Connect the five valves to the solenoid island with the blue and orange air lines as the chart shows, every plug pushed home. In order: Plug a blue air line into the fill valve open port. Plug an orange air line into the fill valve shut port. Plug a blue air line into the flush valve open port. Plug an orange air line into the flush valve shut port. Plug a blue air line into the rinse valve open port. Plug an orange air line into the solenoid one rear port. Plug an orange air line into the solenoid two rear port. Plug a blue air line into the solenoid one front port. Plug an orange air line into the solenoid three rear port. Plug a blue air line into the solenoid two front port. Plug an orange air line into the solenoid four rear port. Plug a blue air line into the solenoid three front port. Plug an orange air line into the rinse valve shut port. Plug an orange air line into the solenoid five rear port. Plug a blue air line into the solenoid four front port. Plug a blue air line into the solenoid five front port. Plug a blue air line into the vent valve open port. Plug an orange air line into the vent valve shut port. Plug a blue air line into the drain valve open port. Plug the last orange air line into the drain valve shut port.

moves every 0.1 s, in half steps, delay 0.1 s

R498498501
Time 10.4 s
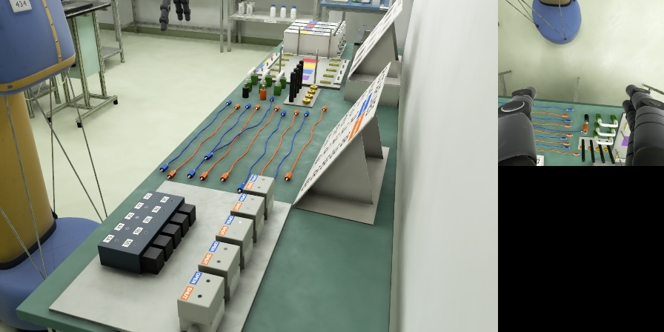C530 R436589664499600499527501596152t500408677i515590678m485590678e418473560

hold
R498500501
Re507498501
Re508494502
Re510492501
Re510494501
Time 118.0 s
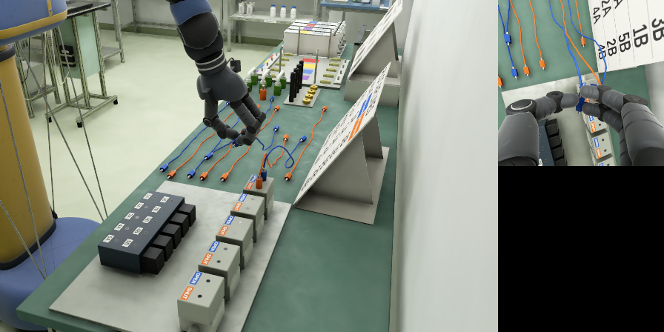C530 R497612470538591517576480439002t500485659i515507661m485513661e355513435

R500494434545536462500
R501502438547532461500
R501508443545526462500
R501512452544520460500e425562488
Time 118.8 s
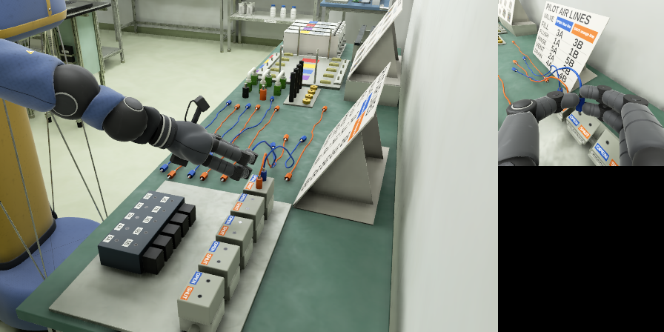C530 R500614449583541538542497409002t500486659i515507661m485513661e324538429

R513540507523502458500
R511538508517502461500e519618544
R507534508512502468500e515610544
R501528506507502480500e511586537
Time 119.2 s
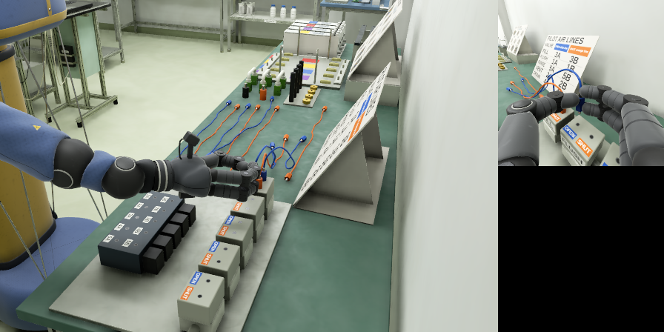C530 R504621450590511541542499409002t500486659i515507661m485513661e327559436

R500518504505502488500e509562529
R499510503502500492500e508544523
R498506505502500495500e505534518
Re502524512
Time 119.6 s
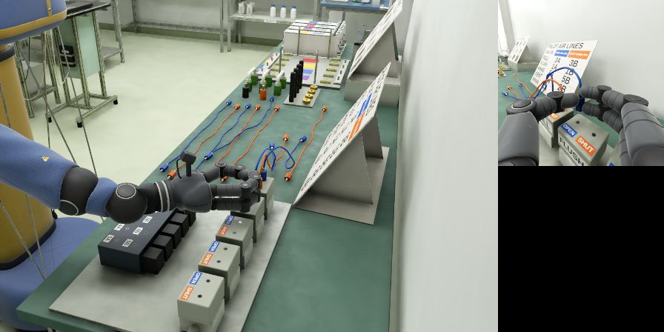C530 R504625450591503541542498409002t500485660i515507661m485513661e327567440

R499498503
hold
hold
R493510504496500497500
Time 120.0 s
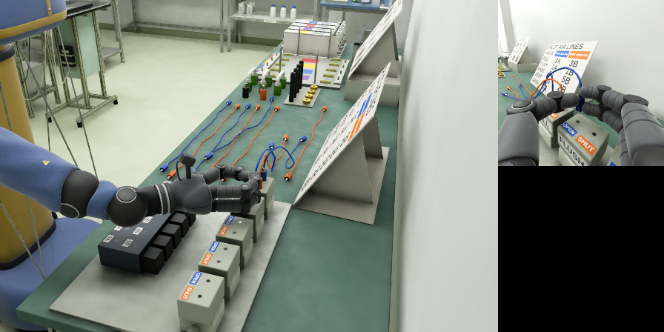C530 R504625450591502541541499409002t500485660i515507662m485513661e327568440

R490522503493500495500
R496520505
R503506505
R506502506
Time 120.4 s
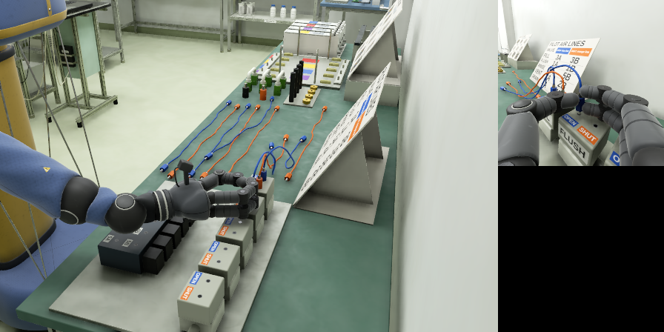C530 R503629450591501541541495409002t500485660i515507662m485513661e328571442

R503502505
R500502504
R499506503
R498506501
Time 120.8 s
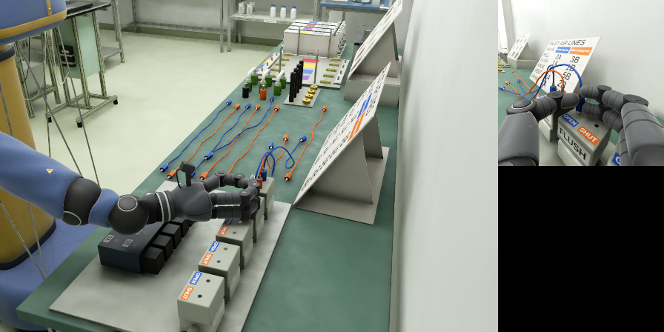C530 R504630450591501541541495409002t500485660i515507662m485513661e328571442

R496508502
hold
hold
hold
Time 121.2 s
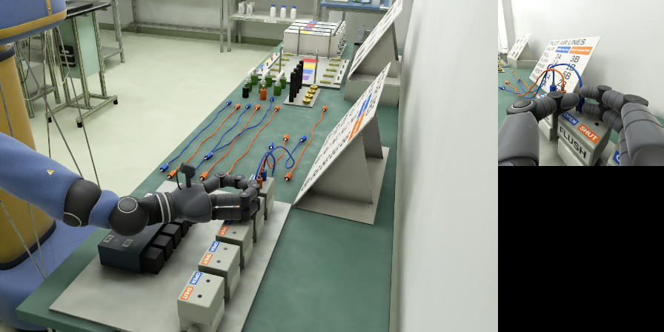C530 R504631450591501541541495409002t500485660i515507662m485513661e329572442

R496512502
R496518500
R495522498
R494524497
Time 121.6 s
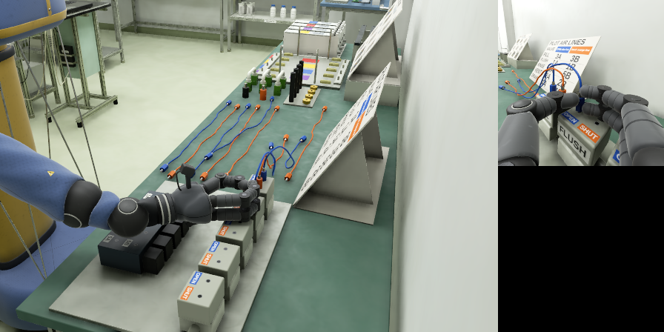C530 R504631450591500541541495409002t500485660i515507662m485513661e329573443

R494520497
hold
R495512498
R496506500
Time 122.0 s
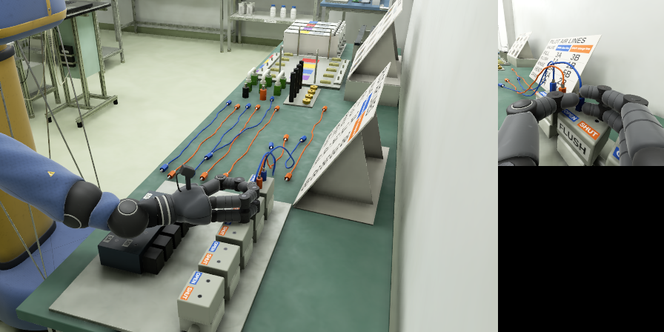C530 R504632450591501541541493409002t500485660i515507662m485512661e329572443

R496502500
R496500502
hold
hold
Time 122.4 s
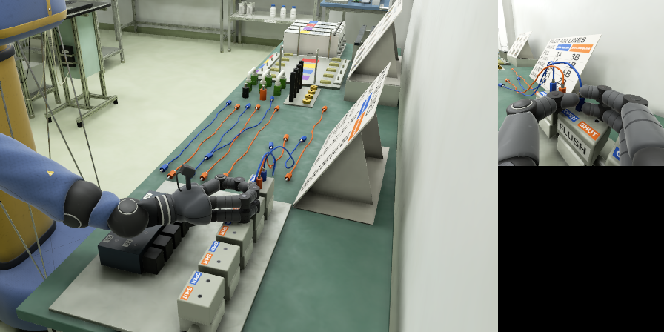C530 R504632450591502541541494409002t500485660i515507662m485512661e328572442

R497498504
Rt500519487i500483489
R499498503t500513491i500490492m500489493
Rt500502497i500503496m500500497
Rt500493500i500512498m500507499
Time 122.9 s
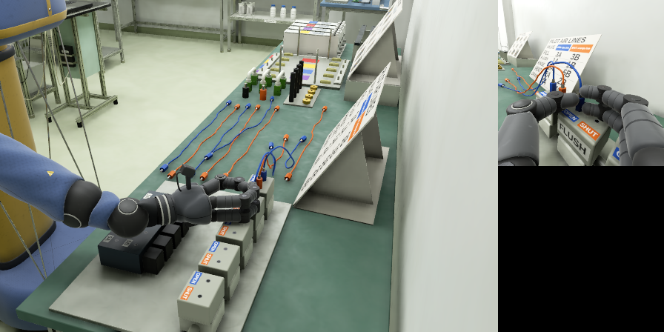C530 R504632450591502541541494409003t500485659i515508661m485513660e328572442

Rt500492501i500513499m500508500
Rt500492501i500511501m500508501
Rt500497500i500505501m500507501
Rt500500499i500501500m500506500
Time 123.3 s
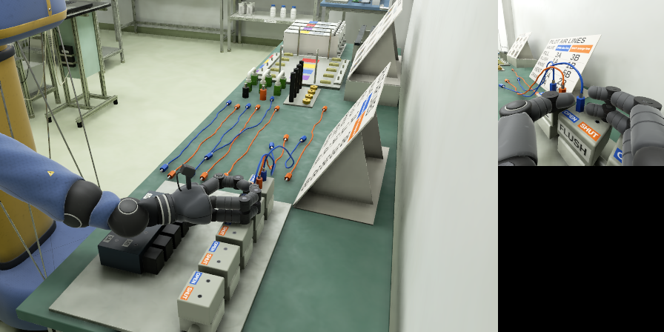C530 R504632450591501541541494409021t500477659i515521660m485520660e328572443

R499496503
R499486503493500495500
R498478501485500490500m500502501
R499480503489500492500m500499501
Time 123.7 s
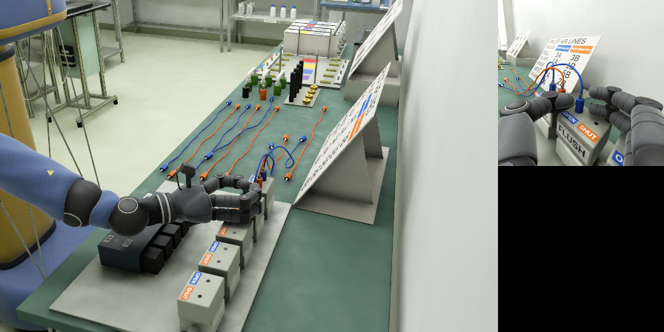C530 R504630450591500541541488409022t500478659i515521660m485524660e328571442

Rm500497500
hold
Rt500504500i500496500m500496500
Ri500495500m500495500
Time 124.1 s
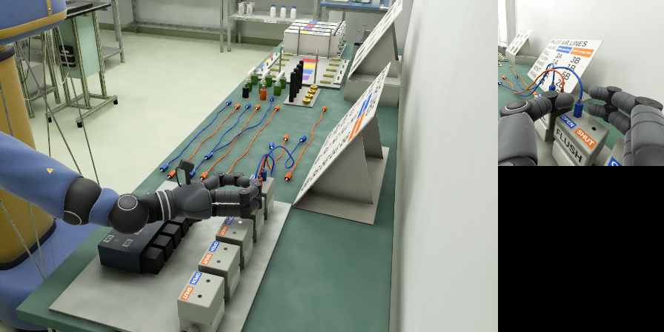C530 R504629450591500541541486410019t500479659i515520660m485521660e328571442

Rt500504500i500495500m500495500
Rt500503500i500495500m500495500
Rt500503500i500495500m500495500
Rt500503500i500495500m500495500
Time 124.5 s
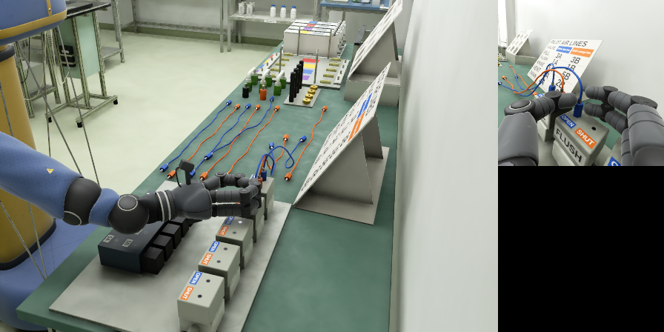C530 R504629450591500541541486410008t500483659i515514660m485515660e328571442

Rt500504500i500495500m500495500
Rt500504500i500495500m500495500
Rt500504500i500496500m500500499
Rt500505497i500496498m500495497
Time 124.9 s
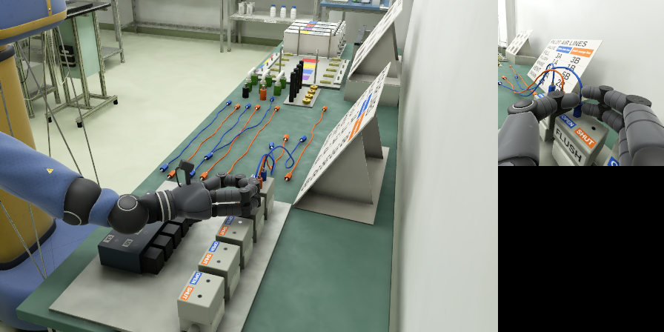C530 R504629450591500541541486410001t500487659i515508660m485512661e328571442

Rt500508495i500494497m500491496
Rt500505497i500496498m500493498
Rt500505497
Rt500506496i500498499m500492497
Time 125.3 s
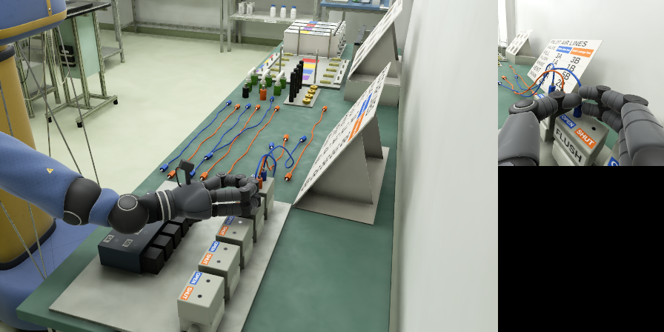C530 R504629450591500541540486410000t500488659i515504658m485511661e328571442

Rt500507496i500498499
hold
Rt500508495i500498499m500491496
R499498503
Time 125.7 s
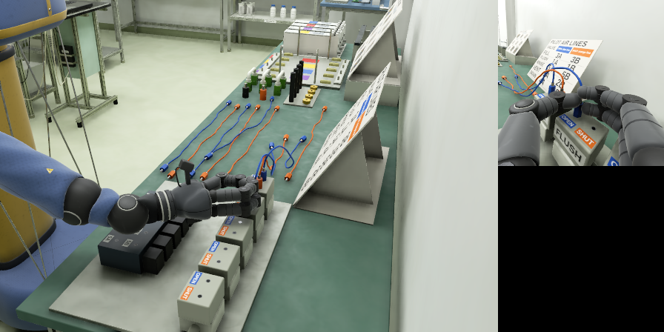C530 R504629450591500541541486410000t500488659i515503658m485512661e328571442

R499500503t500509494i500497498m500490495
R499506503m500489495
R497510504
R498514505
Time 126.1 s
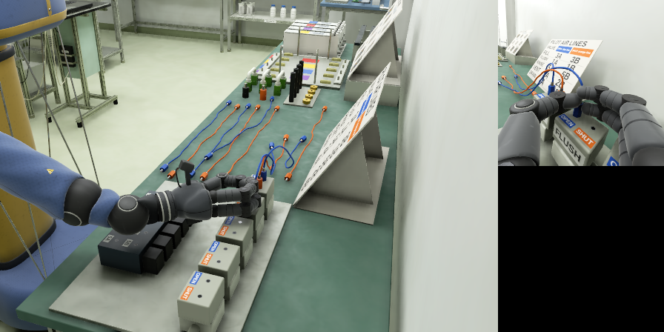C530 R504629450591500541540486410000t500489659i515502657m485512661e328571442

R498516505t500510493i500497498m500488494
R499518503
R499518503
Rt500511493i500496498m500487494
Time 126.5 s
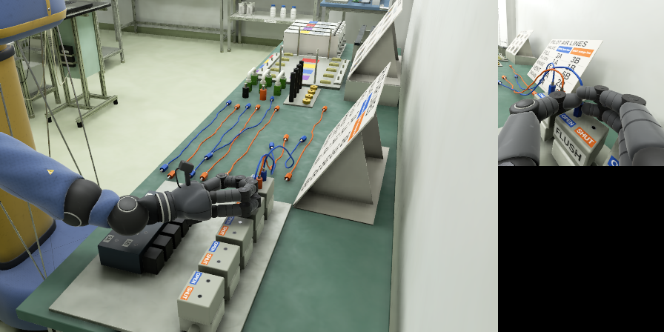C530 R504629450591500541541486410000t500489658i515502657m485512661e329572443

hold
R499512503t500512492i500495497m500486493
R499506503
R499504503
Rt500514491i500495497m500485492
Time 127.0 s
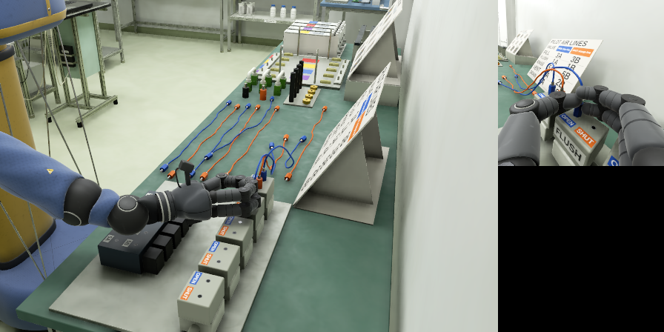C530 R504629450591500541541486410000t500489658i515501657m485511661e329571442

R498502505
hold
Rt500515490i500494496m500483491
hold
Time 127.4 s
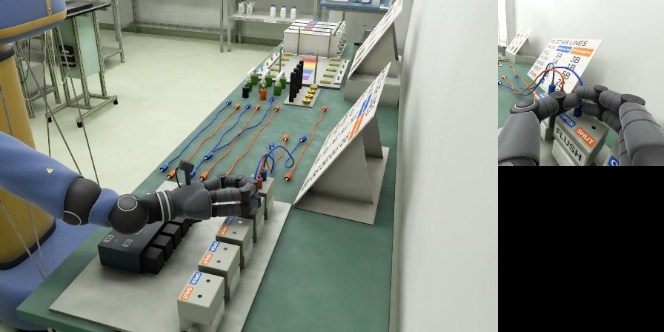C530 R504629450591500541540486410000t500490658i515501657m485512661e328571442

Ri500494496
R499500503t500509493i500500499m500489494
R499498503t500496498i500512502m500501498
R498498505t500487501i500517502m500510499
Rt500486502m500512500
R497496506t500488501i500516502m500511500
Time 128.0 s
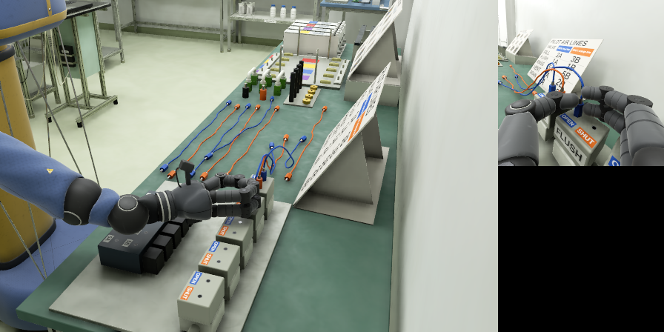C530 R504630451591500541541486410015t500479659i515514658m485519660e328571442

R497492506t500496500i500510502m500504501
R494492506t500500499i500505501
R489494501m500499500e503498501
R478492494i500499500e493494495
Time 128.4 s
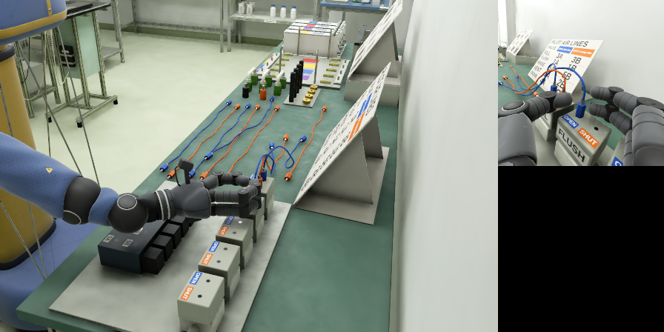C530 R503629451591500541541486410025t500476658i515523660m485523660e327571441

R466486487e478490489
R446478480499500503500
R436468478496500509500
R439450492489500522500e431426458
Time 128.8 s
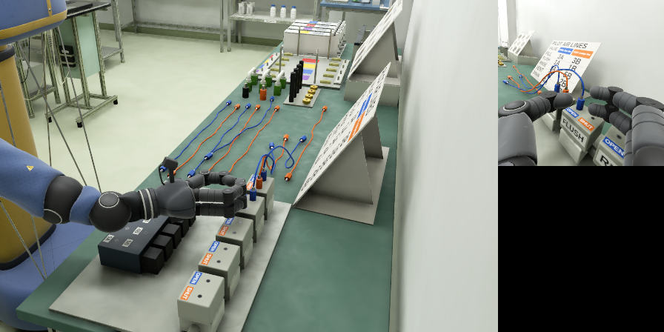C530 R493626447591504540540487409024t500476658i515523660m485523660e317564436

R453434514484498534500e439404456
R473434533479498541500e464404463
R489442547476496545500e495416473
R499454557472494545500
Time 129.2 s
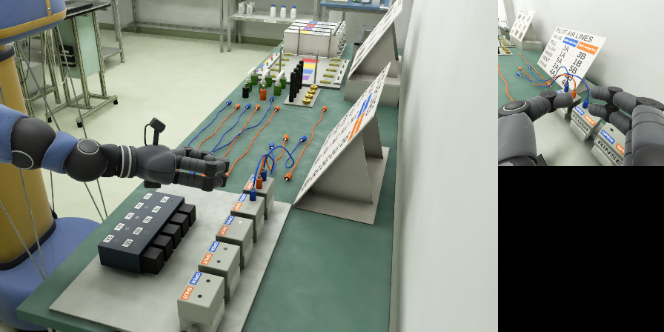C530 R486614452586533538544486411024t500476658i515522660m485523660e308544428

R501464561468492545500
R501472561466490546500
R500478564465488544500
R502484567462484543500
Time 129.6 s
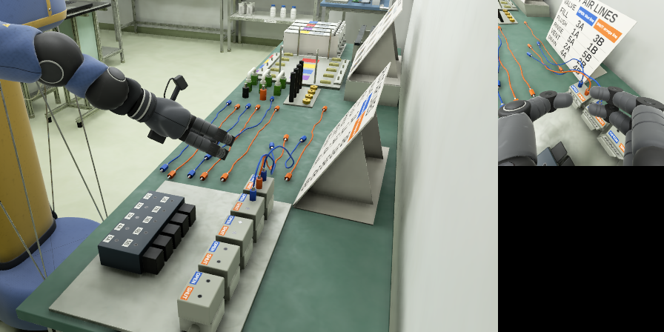C530 R486610464569565531554481418024t500476658i515522660m485523660e318535427

R504488566460480544500
R505492568462476543500e646464534
R506496570465476544500e657460546
R505500572466474546500e667456560
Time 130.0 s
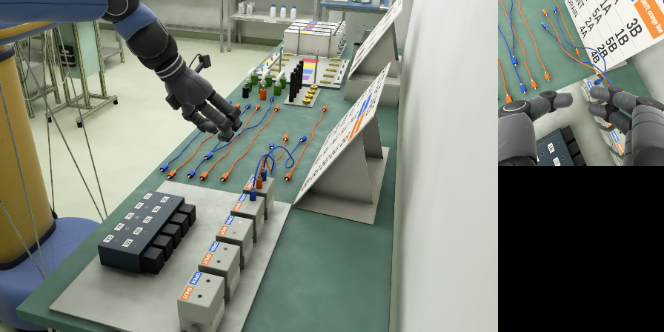C530 R486610477542588520572480433024t500476658i515522660m485523660e344528433

R505502577466472546500e671460575
R506506579469472544500e668448586
R506514581475472541500e658434594
R504534582480472534500e637436592
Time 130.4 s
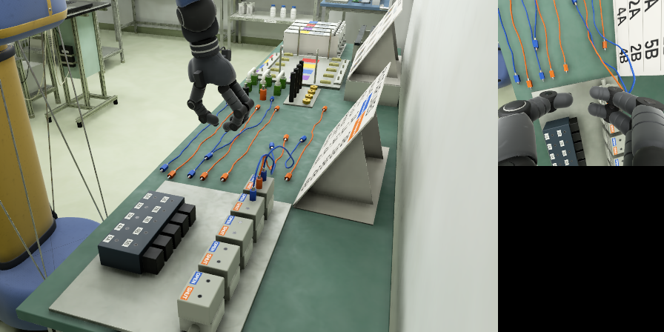C530 R486613492511599506588493453024t500476658i515522660m485523660e376517448

R503554585485472522500e607444583
R499578569492476511500
R498590551497482504500e552496545
R495600528499488503500e534516534
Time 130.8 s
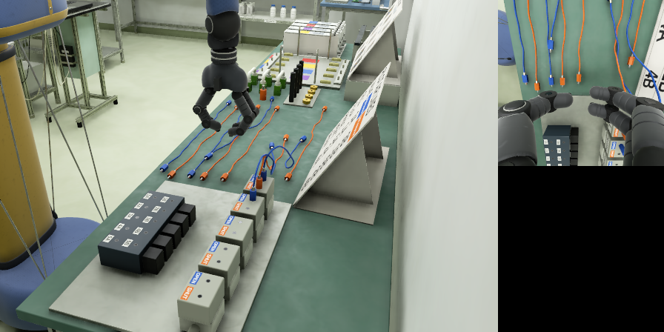C530 R486629506500600500595500470024t500476658i515522660m485523660e393511460

R500578516e519530522
R499560510e509536513
R498538505
R497520504
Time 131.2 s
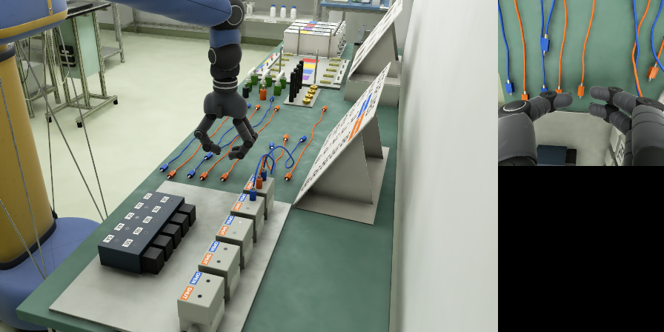C530 R486643508499600500596501472024t500476658i515522660m485523660e396516464

R497508504
R497504504
hold
hold
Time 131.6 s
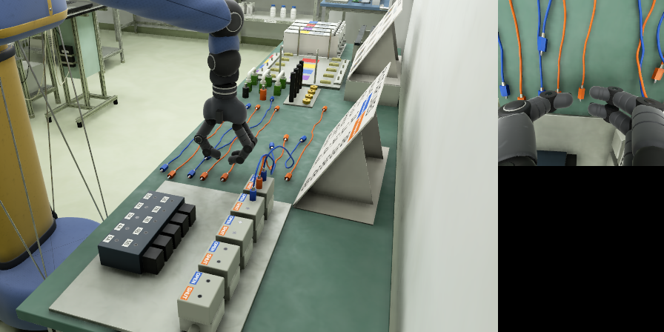C530 R486645508500600500596500472024t500476658i515522660m485523660e396517464

R498498501
hold
hold
R498516501t500501500i500499500m500499500
R500534500
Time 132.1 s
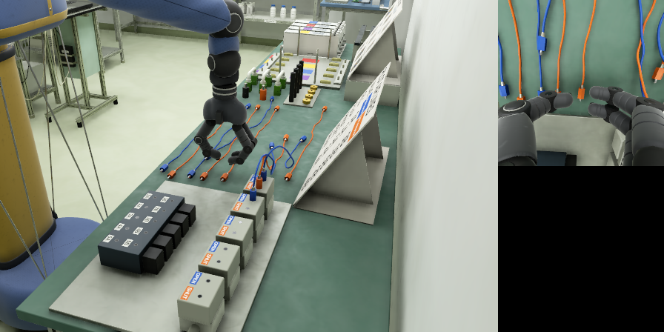C530 R486646508500600500596500472024t500476658i515522660m485523660e396518464

R500542500500502500500t500499500i500500501m500499500
R501536502t500502499i500498499m500498499
R499528503t500501500i500499500m500499500
R499518503
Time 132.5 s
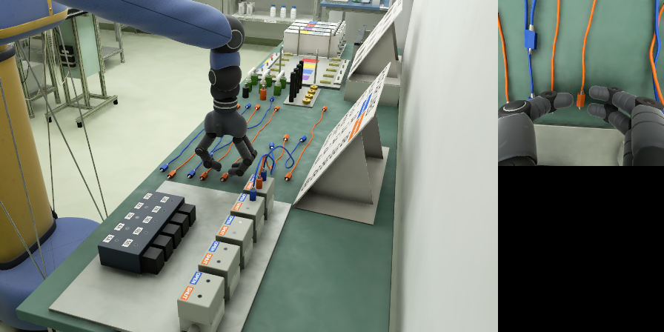C530 R487655508499600500596501471021t500477658i515521660m485521660e397523466

R499508503m500501501
R497504504i500501500
hold
hold
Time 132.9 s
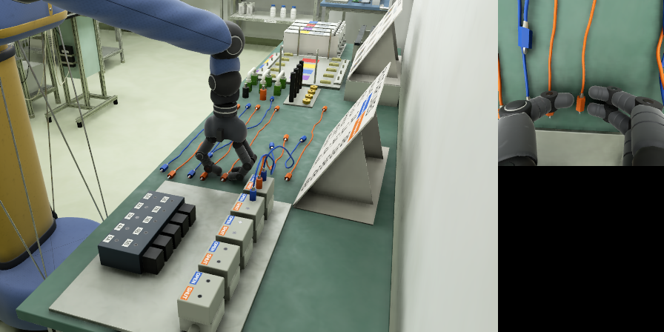C530 R487657508500600500596500471022t500477658i515522660m485522660e397524466

R498498501t500504500i500496500m500495500
Rt500505500i500495500
Rm500495500
Rt500503500i500495500m500495500
Rt500503500i500495500m500495500
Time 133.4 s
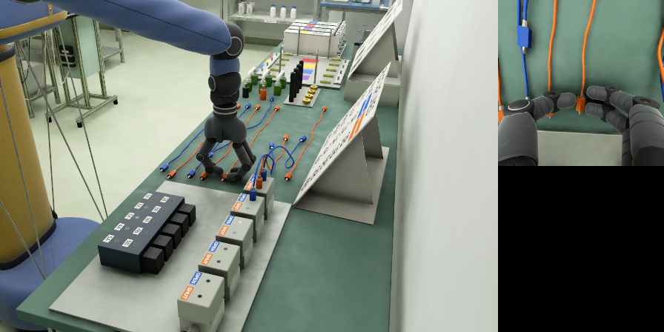C530 R487657508500600500596500471013t500482658i515517660m485517660e397524466

Rt500503500i500495500m500495500
Rt500504500i500495500m500494500
Rt500499500i500495500m500500499
Ri500495500m500500499
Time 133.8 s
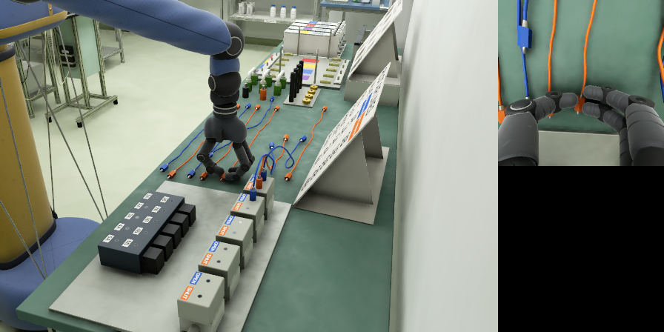C530 R487657508500600500596500471005t500484659i515512660m485512661e397524466

Ri500495500
Ri500495500
Ri500495500
Rt500505498i500497498m500497499
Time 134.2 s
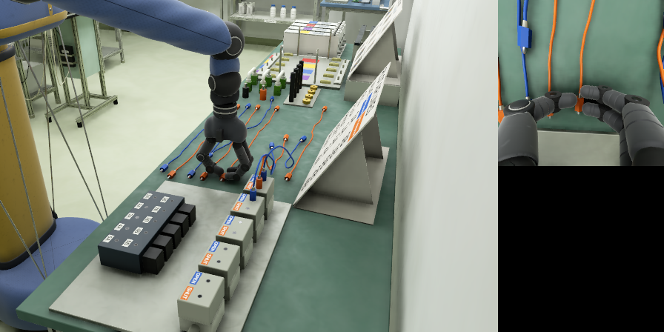C530 R487657508500600500596500471005t500482659i515507661m485513660e397524466

Rt500506497i500497497m500496498
Rt500507497i500497497
R499492503i500496497m500495498
R499484503t500507497i500495497
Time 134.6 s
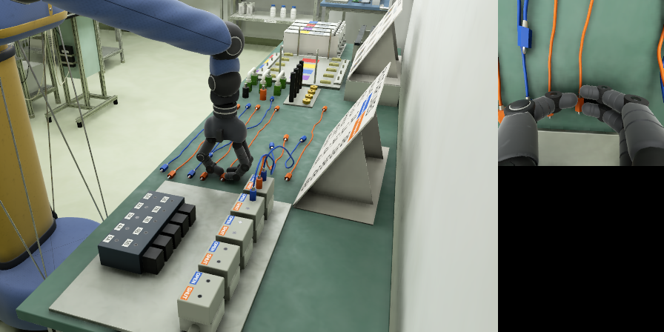C530 R486657508500600500596500471004t500483659i515507661m485512660e397524466

R499474503e503486501
R496470502
R498472501t500508496i500493496m500493497
R499480503
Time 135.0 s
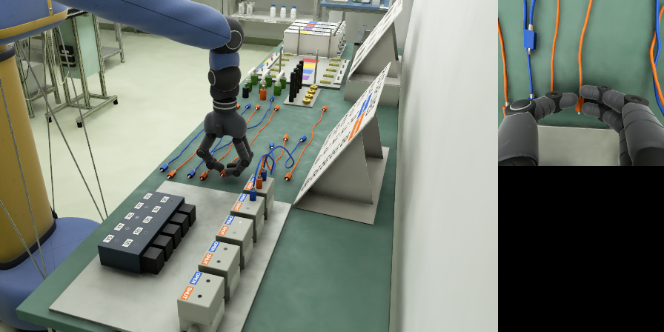C530 R486652508500600500596500471004t500484659i515508661m485513660e396521465

R499488503t500509495m500492496
Rt500510495i500492495
hold
hold
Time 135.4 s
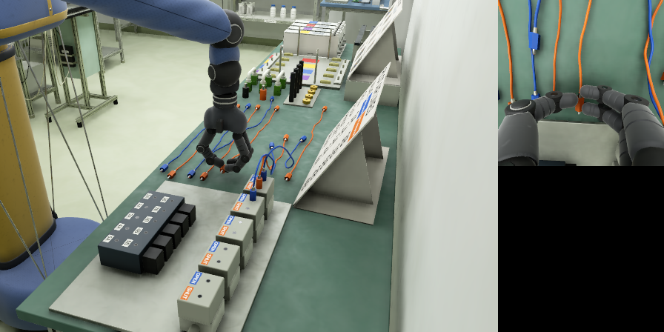C530 R487651508500600500596500471004t500484659i515508661m485512661e397520465

R499474498501500497500t500511493i500490494m500491495
R500450491
R499424482502502495500e483464477
R502410478503504494500t500513493i500489494m500489495e476456472
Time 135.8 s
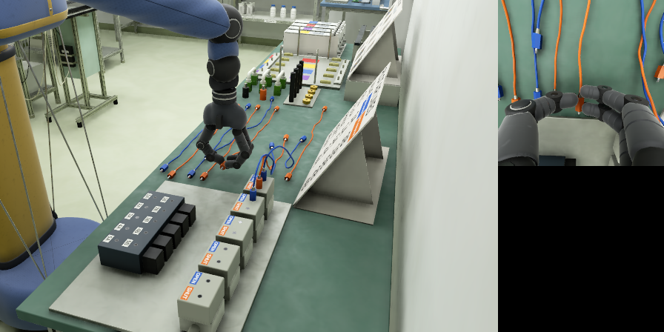C530 R487644506501600501596499471004t500484659i515508661m485512661e393515461

R502398467505508493500e462456464
R503396455506512490500e453462455
R505402438508518486500t500514492i500488493m500488494e437470448
R508412427513524482500t500514491i500488492m500487493e426480444
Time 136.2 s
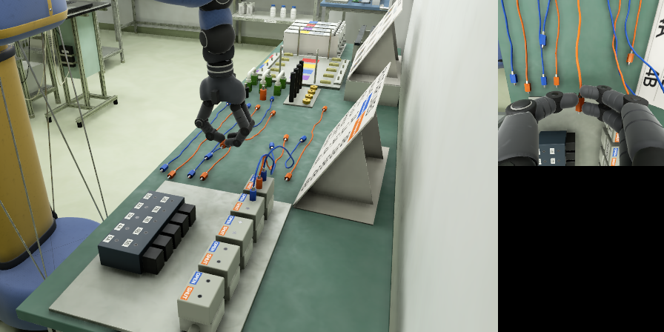C530 R488623497509600504593493464003t500485659i515507661m485512661e382506451

R509428416515528481500e419490444
R509440408518530479500t500515490i500487491m500486492e413504445
R511456403521532480500e414520447
R514460397523536479500t500516490i500486491e416522455
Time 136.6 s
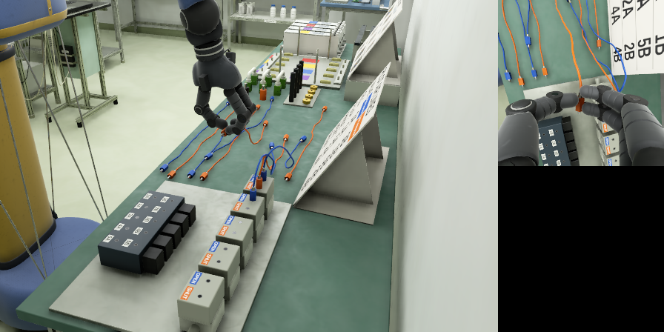C530 R490609479525596512582485444003t500485659i515507661m485512661e363505439

R512482396525536479500e421534459
R509494399527534478500t500517489m500485492e422540465
R510502406530532472500e417548465
R508508418535530467500t500518488i500485490m500484491
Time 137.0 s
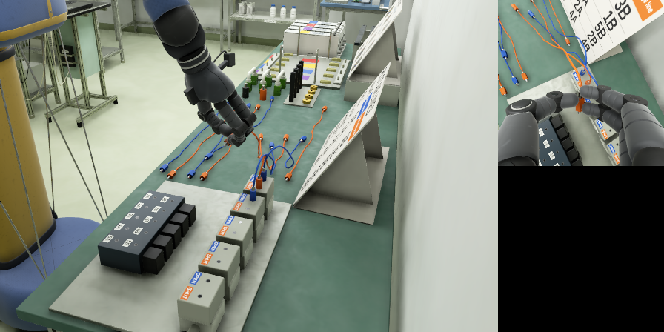C530 R494605457543588520562488423002t500485659i515507661m485512661e346512432

R501520436536524462500
R501520452534518459500
R501524465532512458500t500519487i500485491m500483490e428564489
R503524476530508459500e450560495
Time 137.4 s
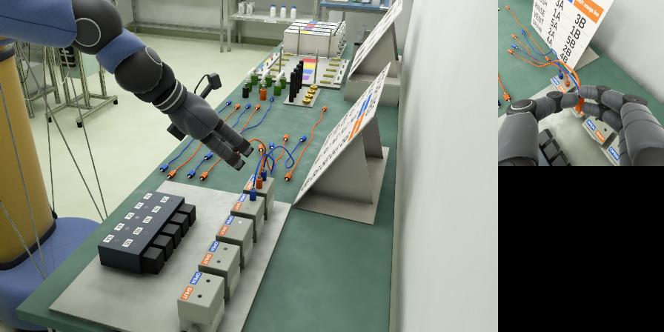C530 R496609444567567531546495411002t500485660i515506660m485512661e329524427

R505526484527506458500e462566502
R507532492524504455500e478580510
R510534497521502455500
R512538505519500455500
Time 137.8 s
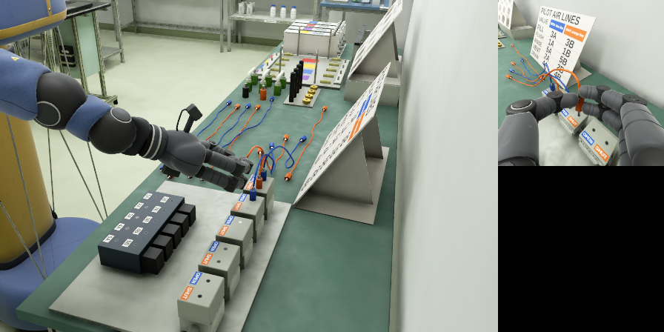C530 R498614440584539538542498409001t500485660i515505660m485512661e323538429

R513538511518500458500
R512536514517500464500e524618544
R508532514513500470500e520612546
R503528510509502479500e515588540
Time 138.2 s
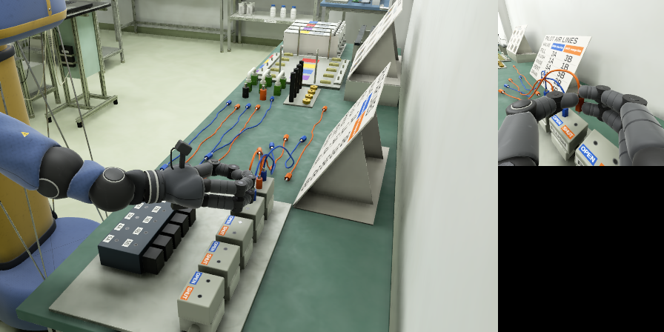C530 R501621440590511542542498409001t500485660i515505660m485512661e326558436

R499518507506502485500e512564530
R498510505t500519487i500486491e510544522
R499506507t500517489i500487492m500485491e507532517
R500500504501502497500t500515491i500489494m500487493e505524513
